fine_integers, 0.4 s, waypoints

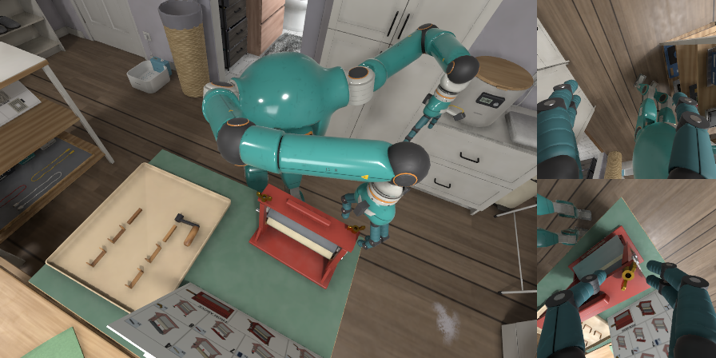R 537 8 240, 0 0 -100, 98 22 0, 56, tips 0 -37 146, 12 36 147, -12 36 147. L 240 420 182, 0 0 -100, 42 -91 0, 126, tips 0 75 145, 12 -74 147, -12 -74 147. Base. Camera 727 -286 782, -55 19 -81, 26 96 5
53745,759,23983,19654,24503,-57,5607,0,-3741,14598,1152,3563,14663,-1151,3589,14691,24013,41992,18177,30650,6810,-13,12610,0,7515,14544,1151,-7406,14654,-1151,-7406,14654,0,0,0

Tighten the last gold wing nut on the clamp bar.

53807,509,23958,8300,30271,-6,5672,0,-3769,14601,1152,3548,14691,-1151,3579,14698,23997,42010,18203,30645,6816,-2,12610,0,7515,14544,1151,-7406,14654,-1152,-7406,14654,2,1,-2
